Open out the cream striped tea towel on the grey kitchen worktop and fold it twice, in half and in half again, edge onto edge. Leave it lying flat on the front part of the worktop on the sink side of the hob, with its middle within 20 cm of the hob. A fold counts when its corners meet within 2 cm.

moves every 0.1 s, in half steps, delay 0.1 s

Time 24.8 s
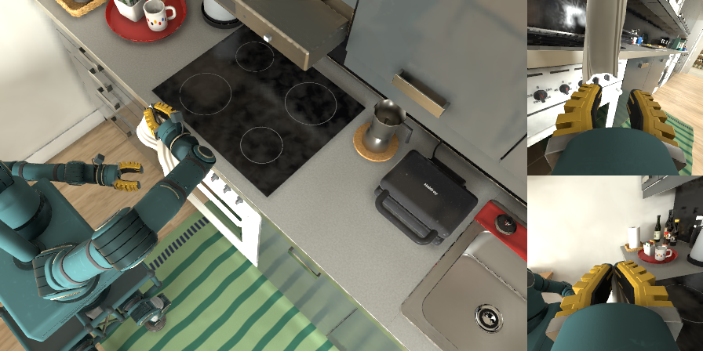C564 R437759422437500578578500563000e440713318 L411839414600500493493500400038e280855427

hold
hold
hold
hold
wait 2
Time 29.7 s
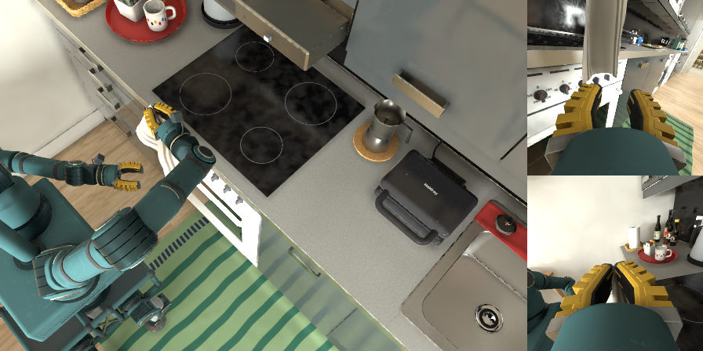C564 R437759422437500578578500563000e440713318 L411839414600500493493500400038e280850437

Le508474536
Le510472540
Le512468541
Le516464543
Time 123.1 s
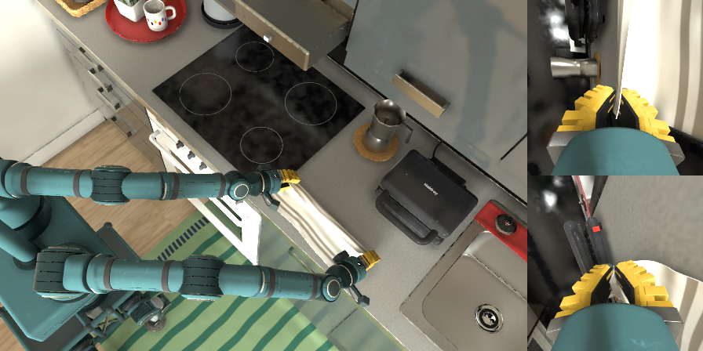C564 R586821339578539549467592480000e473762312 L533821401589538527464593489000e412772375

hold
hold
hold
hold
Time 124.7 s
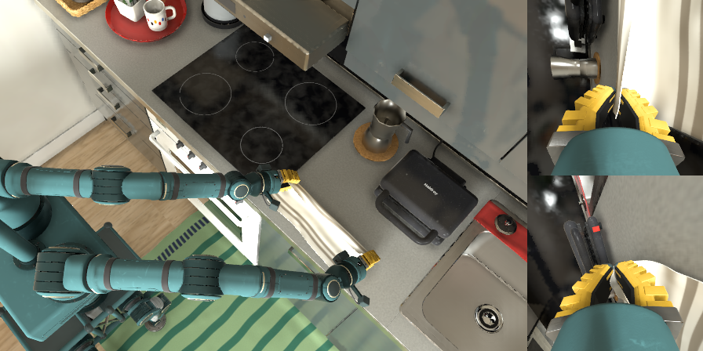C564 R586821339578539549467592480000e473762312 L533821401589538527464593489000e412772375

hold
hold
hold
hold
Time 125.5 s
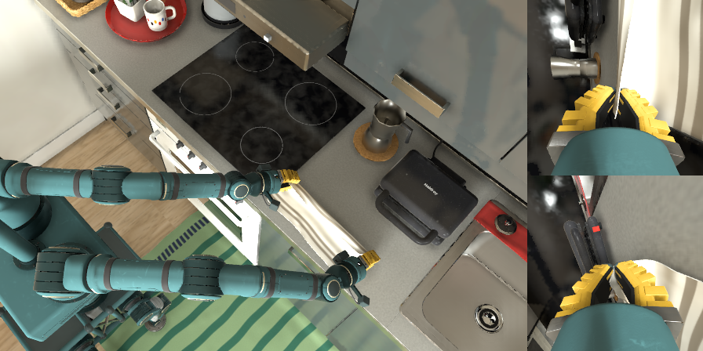C564 R586821339578539549467592480000e473762312 L533821401589538527464593489000e412772375

hold
hold
hold
hold
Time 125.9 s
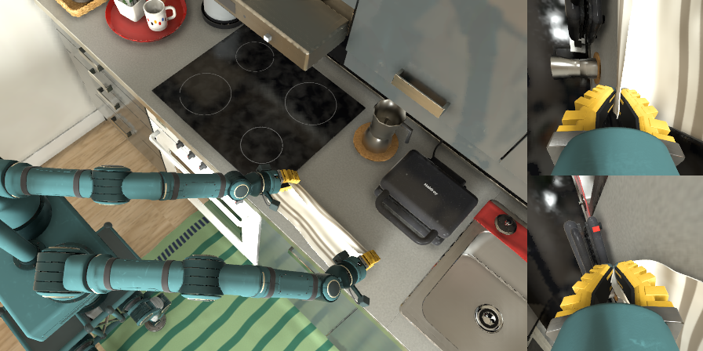C564 R586821339578539549467592480000e473762312 L533821401589538527464593489000e412772375

hold
hold
hold
hold
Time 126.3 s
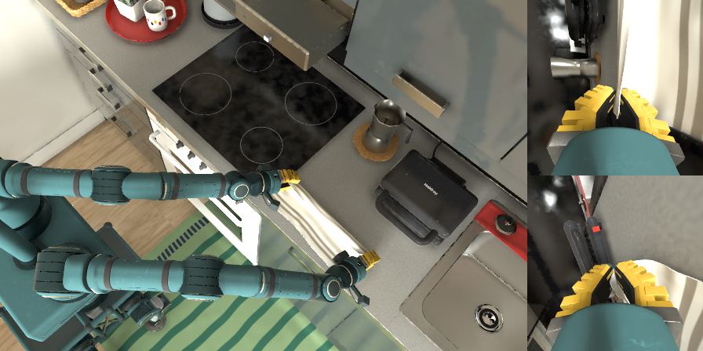C564 R586821339578539549467592480000e473762312 L533821401589538527464593489000e412772375

hold
hold
hold
hold
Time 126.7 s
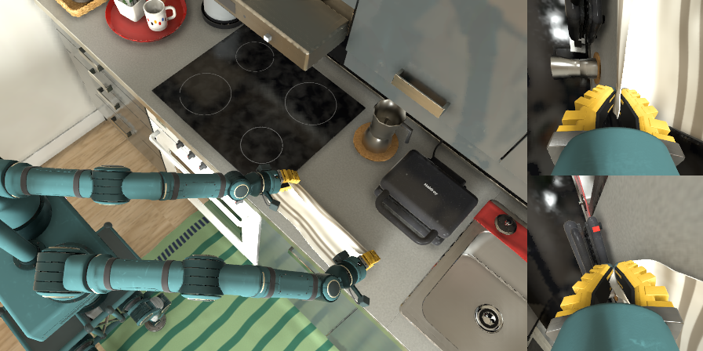C564 R586821339578539549467592480000e473762312 L533821401589538527464593489000e412772375

hold
hold
hold
hold
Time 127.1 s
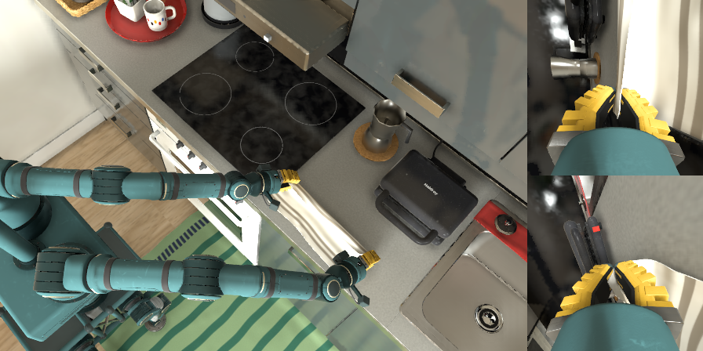C564 R586821339578539549467592480000e473762312 L533821401589538527464593489000e412772375

hold
hold
hold
hold
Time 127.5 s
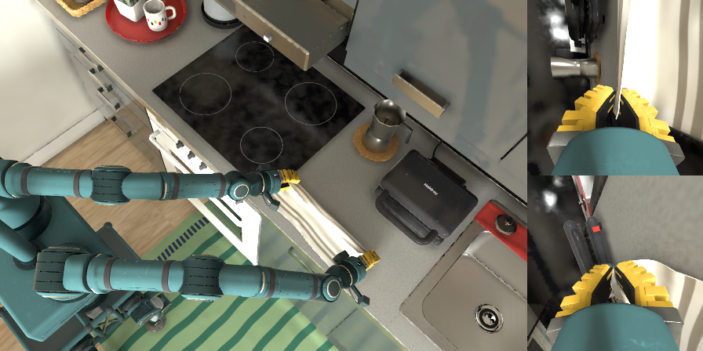C564 R586821339578539549467592480000e473762312 L533821401589538527464593489000e412772375

hold
hold
hold
hold
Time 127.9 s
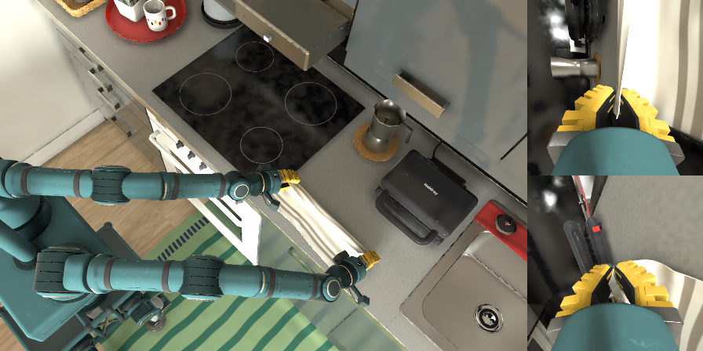C564 R586821339578539549467592480000e473762312 L533821401589538527464593489000e412772375

hold
hold
hold
hold
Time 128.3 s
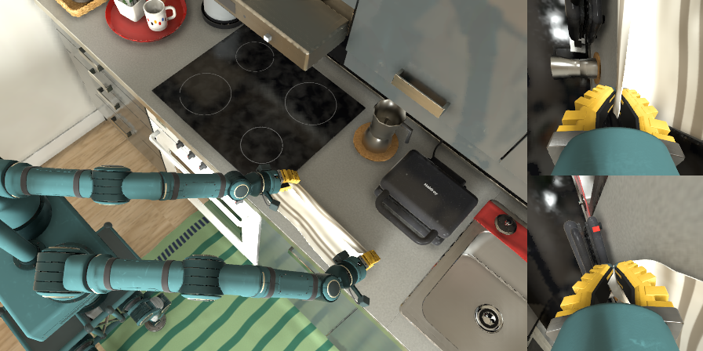C564 R586821339578539549467592480000e473762312 L533821401589538527464593489000e412772375

hold
hold
hold
hold
hold
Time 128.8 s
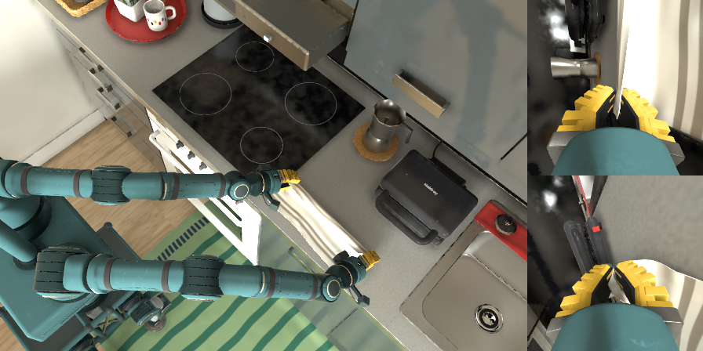C564 R586821339578539549467592480000e473762312 L533821401589538527464593489000e412772375

hold
hold
hold
hold
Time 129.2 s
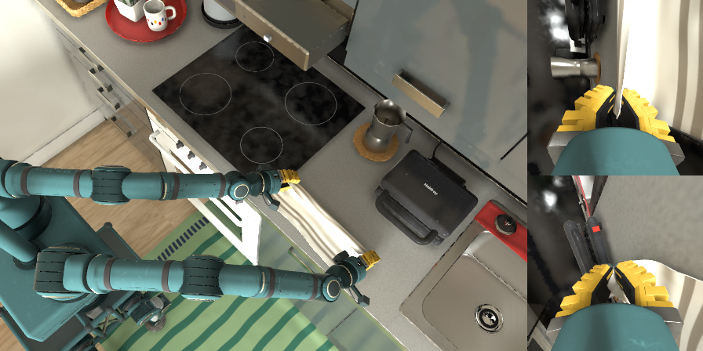C564 R586821339578539549467592480000e473762312 L533821401589538527464593489000e412772375

hold
hold
hold
hold
hold
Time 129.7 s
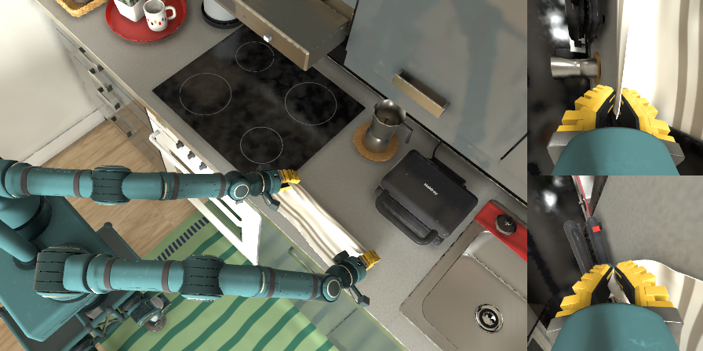C564 R586821339578539549467592480000e473762312 L533821401589538527464593489000e412772375

hold
hold
hold
hold
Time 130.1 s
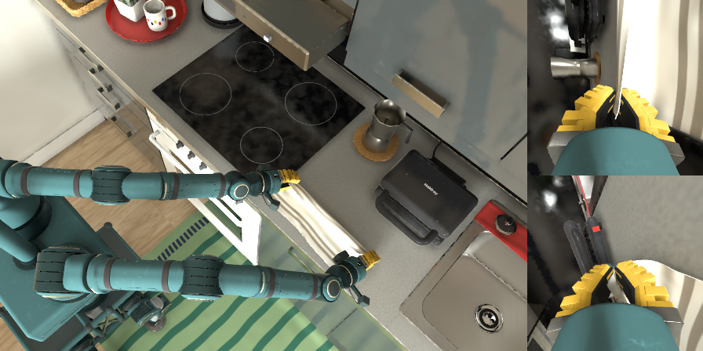C564 R586821339578539549467592480000e473762312 L533821401589538527464593489000e412772375

hold
hold
hold
hold
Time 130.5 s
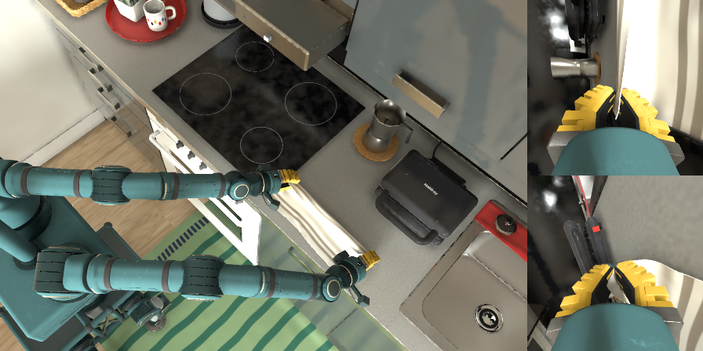C564 R586821339578539549467592480000e473762312 L533821401589538527464593489000e412772375

hold
hold
hold
hold
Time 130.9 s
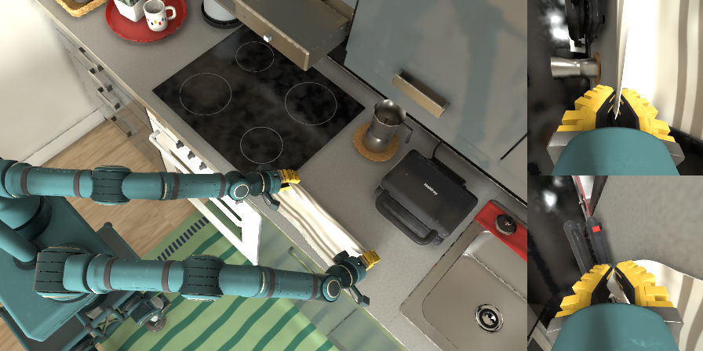C564 R586821339578539549467592480000e473762312 L533821401589538527464593489000e412772375

hold
hold
hold
hold
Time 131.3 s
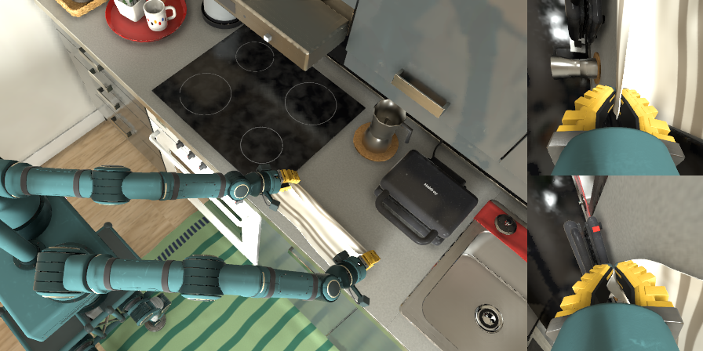C564 R586821339578539549467592480000e473762312 L533821401589538527464593489000e412772375

R494500494500498500500 L494502494500496500500
R483498489500494500500 L488498489500492500500
R475498480501490498500 L480496482501486498500
R469496477501486498500 L475496480499482497500
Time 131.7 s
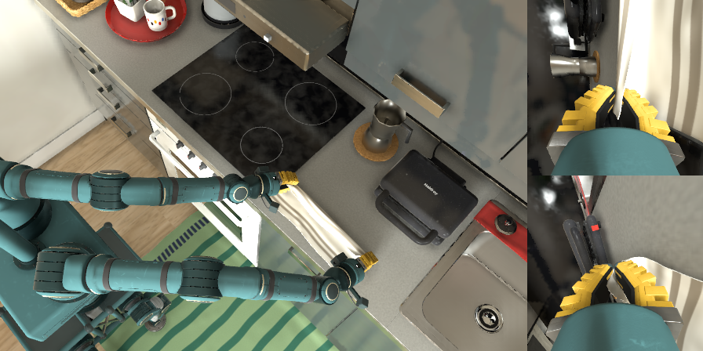C564 R583821337577539551468592479000e472761311 L532821400588538530464593488000e412772371

R464504474501486498500 L468506476500478500500
R462508470500486500500 L464510474499478502500
R460514469500486500500 L463516471501478503500
R462516468500488500500 L465518472502480501500
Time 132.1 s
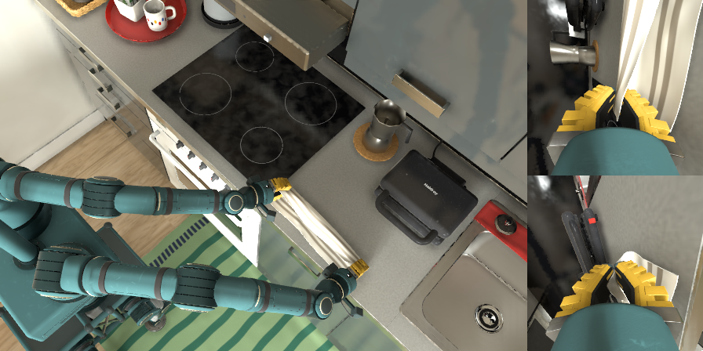C564 R576822332572538558470593477000e470758305 L525822395583538542467593482000e410768364

R470518475500490500500 L471518478500482500500
R479514484500492500500e498500492 L479514484500488500500
R488510489 L489508492500492500500
L495504497
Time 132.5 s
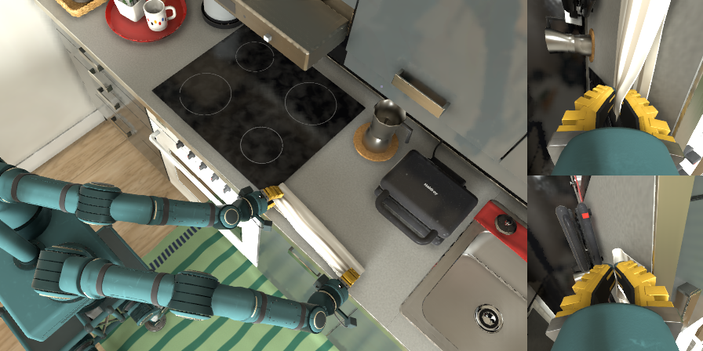C564 R570825327568538563472593475000e469757301 L520825390577538551469593479000e408767360

R499500497
hold
hold
hold
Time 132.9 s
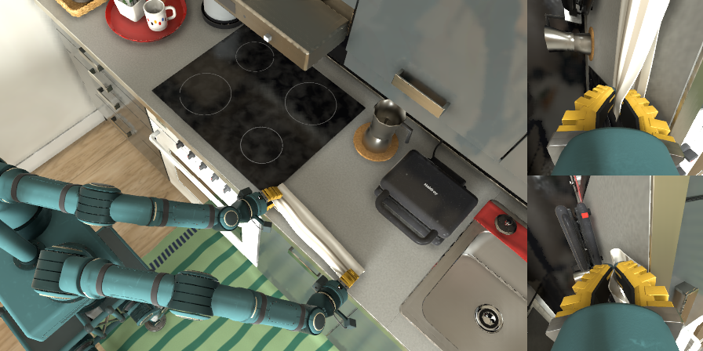C564 R570825327568538563472593475000e469757301 L520825390577537552469593479000e408767359

hold
hold
hold
hold
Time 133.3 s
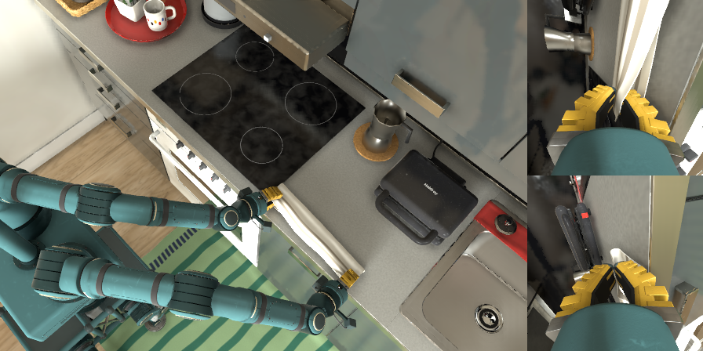C564 R570825327568538563472593475000e469757301 L520825390577537552469593479000e408767359

hold
hold
hold
hold
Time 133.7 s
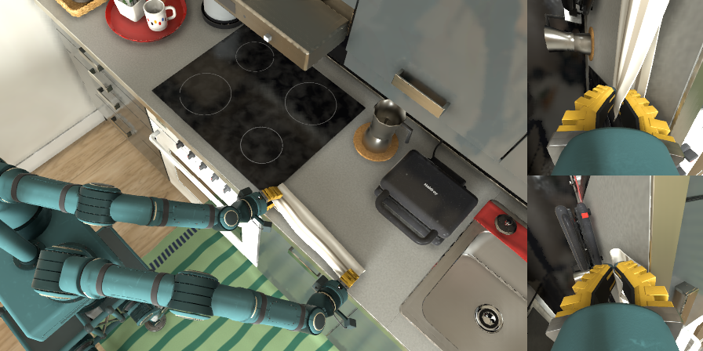C564 R570825327568538563472593475000e469757301 L520825390577537552469593479000e408767359

hold
hold
hold
hold
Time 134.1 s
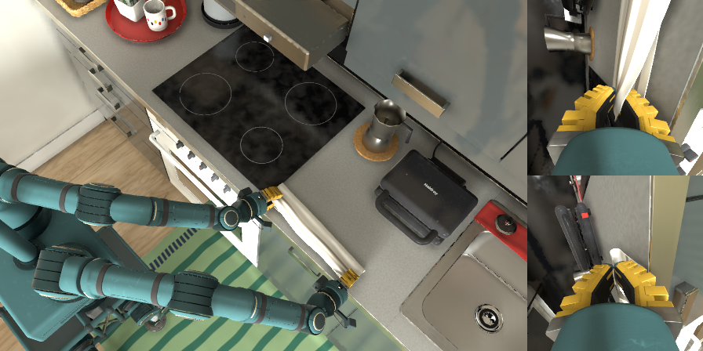C564 R570825327568538563472593475000e469757301 L520825390577537552469593479000e408767359

hold
hold
hold
hold
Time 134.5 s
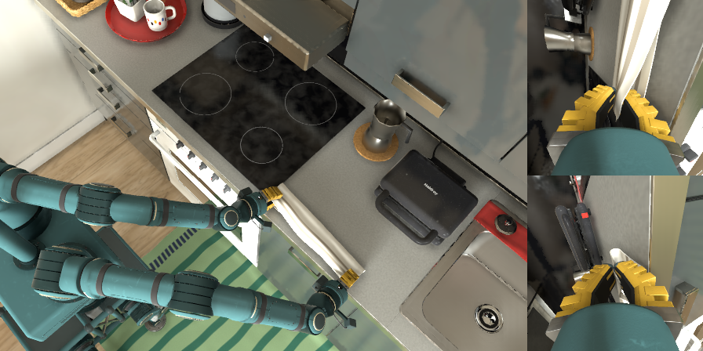C564 R570825327568538563472593475000e469757301 L520825390577537552469593479000e408767359

hold
hold
hold
hold
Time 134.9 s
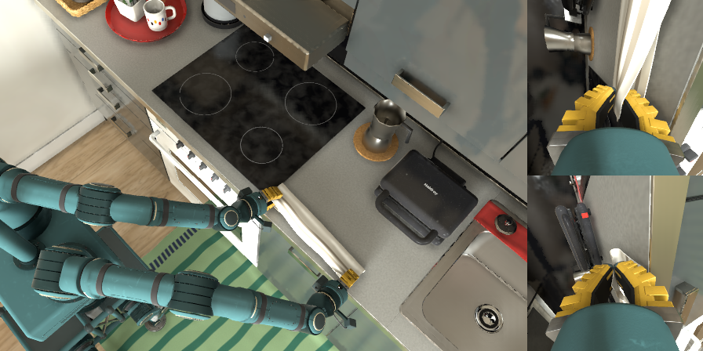C564 R570825327568538563472593475000e469757301 L520825390577538552469593479000e408767359

hold
hold
hold
hold
hold
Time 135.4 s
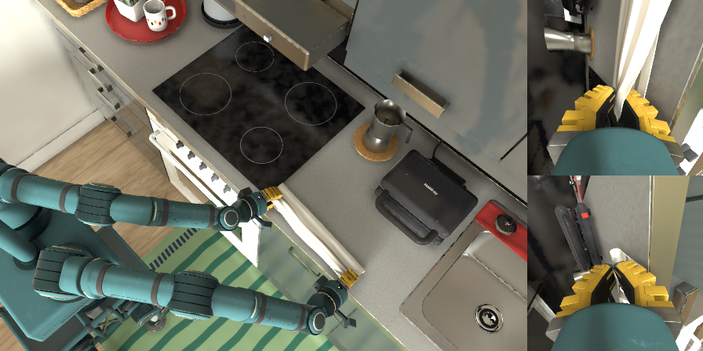C564 R570825327568538563472593475000e469757301 L520825390577537552469593479000e408767359

hold
hold
hold
hold
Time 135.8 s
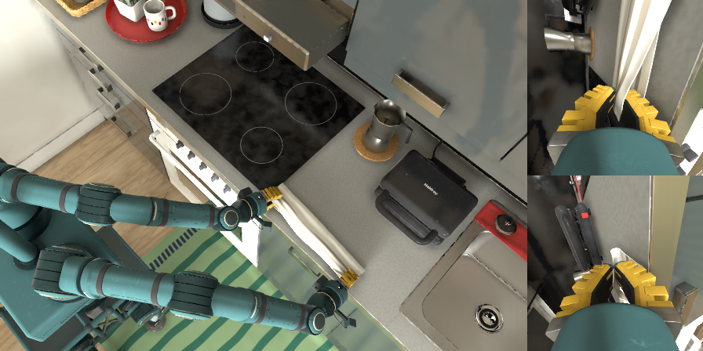C564 R570825327568538563472593475000e469757301 L520825390577537552469593479000e408767359

hold
hold
hold
hold
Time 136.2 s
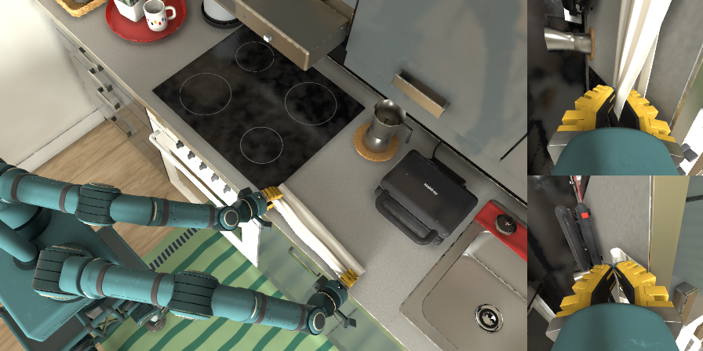C564 R570825327568538563472593475000e469757301 L520825390577537552469593479000e408767359

hold
hold
hold
hold
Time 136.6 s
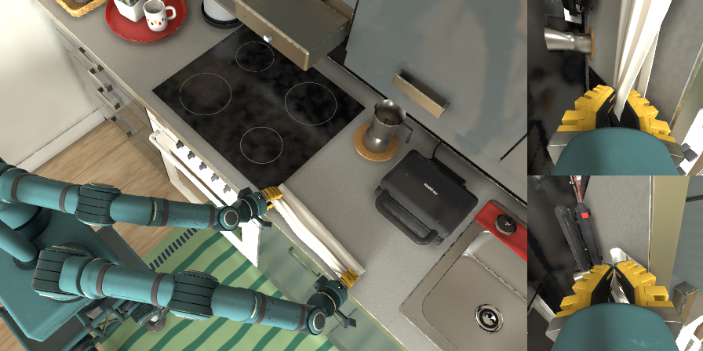C564 R570825327568538563472593475000e469757301 L520825390577537552469593479000e408767359

hold
hold
hold
hold
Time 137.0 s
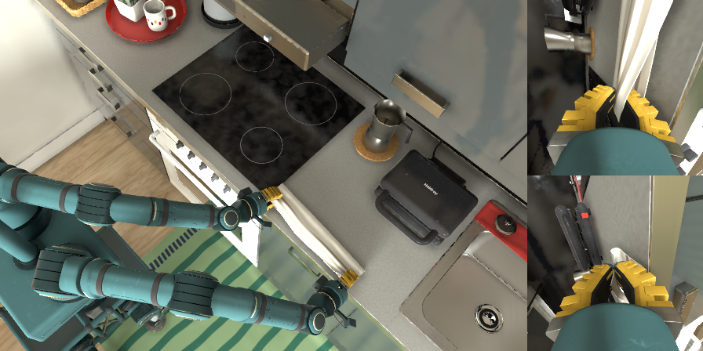C564 R570825327568538563472593475000e469757301 L520825390577537552469593479000e408767359

hold
hold
hold
hold
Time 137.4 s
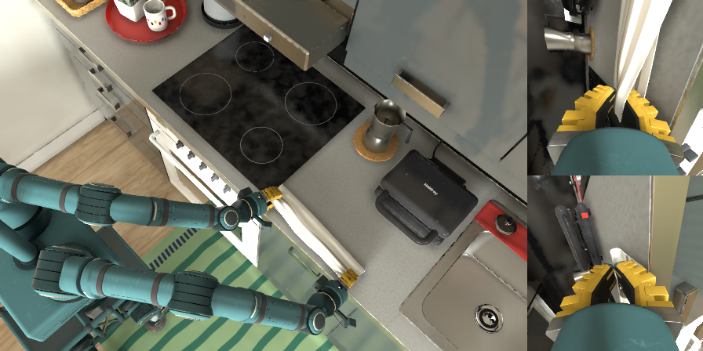C564 R570825327568538563472593475000e469757301 L520825390577537552469593479000e408767359

hold
R506500506 L505500503
R510500510 L510500507
R509500509
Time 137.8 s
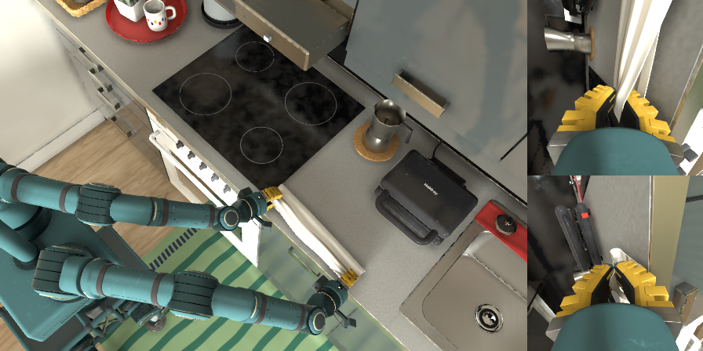C564 R570825327568538563472593475000e469757301 L520825390577537552469593479000e408767360

hold
R500500500
hold
hold
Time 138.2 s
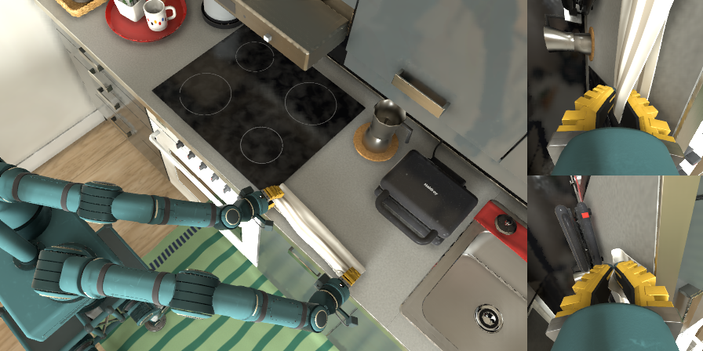C564 R571825328568537563472593475000e470758302 L521825391577537552469593479000e409768361

hold
L500500500
hold
R500500500500500500518
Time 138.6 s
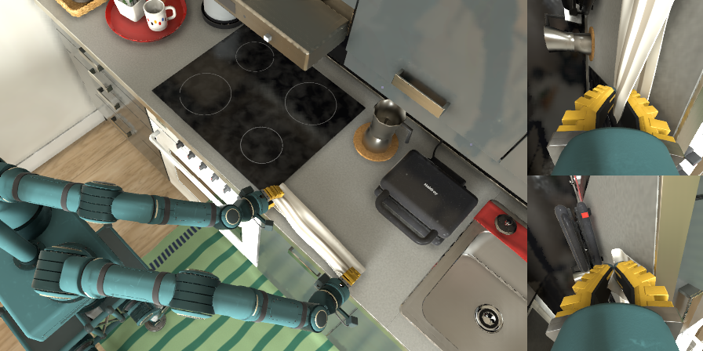C564 R571825328568538563472593475000e470758302 L521825391577537552469593479000e409768361

hold
hold
hold
hold
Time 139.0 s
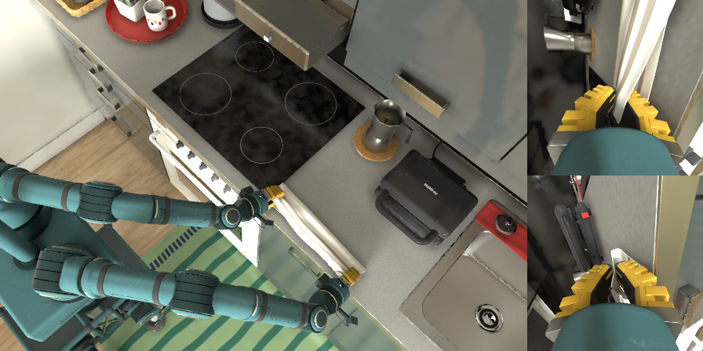C564 R571825328568537563472593475011e470758302 L521825391577537552469593479000e409768361

R500502500
hold
hold
hold
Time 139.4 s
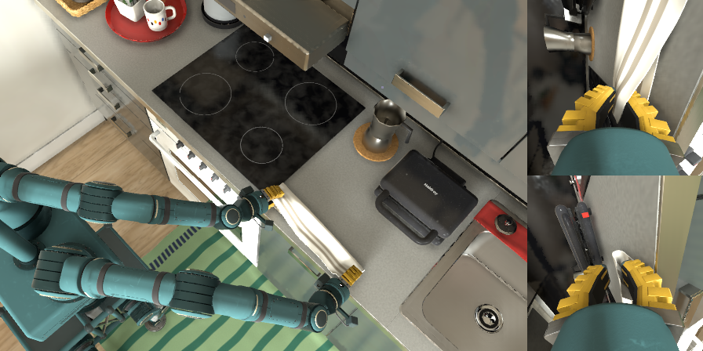C564 R571825328568537563472593475019e470757302 L521825391577537552469593479000e409768361

hold
hold
hold
hold
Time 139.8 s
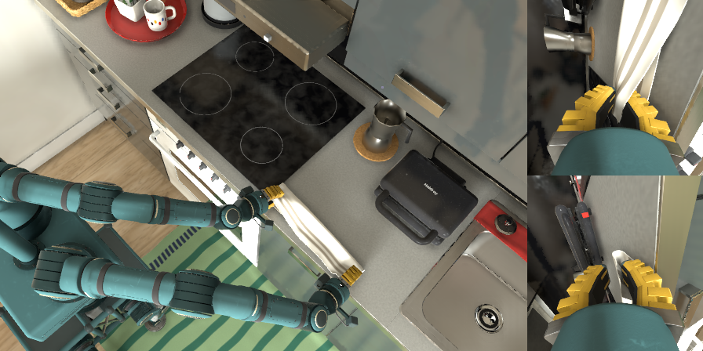C564 R571825328568537563472593475019e470757302 L521825391577537552469593479000e409768361

hold
R507500495
R517498486
R527496476
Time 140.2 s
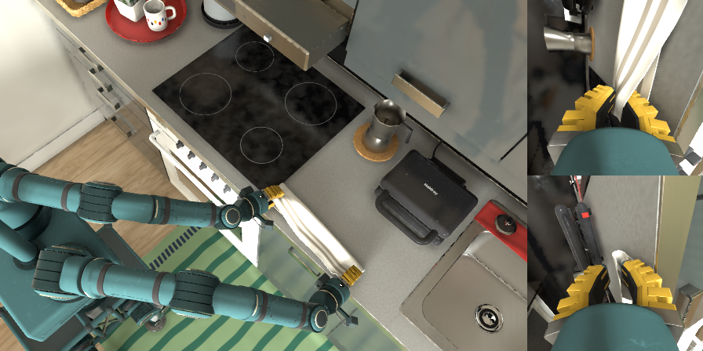C564 R572825328568538563472593475019e470758302 L521825391577537552469593479000e409768361

R530492470
R527492467499500502500
R519492465498502504500
R500494462494506508500
